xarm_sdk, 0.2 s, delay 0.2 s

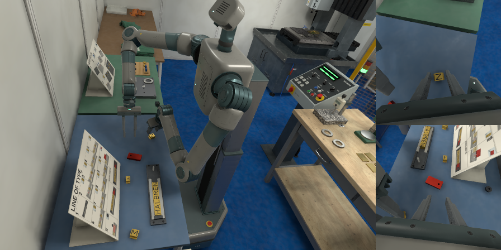R 464 -87 942, 3 50 -87, 100 -5 0, 46. L 322 -150 908, 16 -41 -90, -93 -37 0, 46. Camera 512 930 1910, -27 -72 -64, -96 24 14
right.set_servo_cartesian([463.9, -86.9, 941.6, 179.7, -30.1, 87.3])
right.set_gripper_position(308)
left.set_servo_cartesian([322.3, -150.3, 908.2, 179.9, -26.4, -68.3])
left.set_gripper_position(308)

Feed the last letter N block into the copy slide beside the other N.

right.set_servo_cartesian([463.8, -86.7, 941.7, 179.7, -30.0, 87.4])
left.set_servo_cartesian([322.9, -148.2, 879.2, 179.9, -26.4, -68.3])
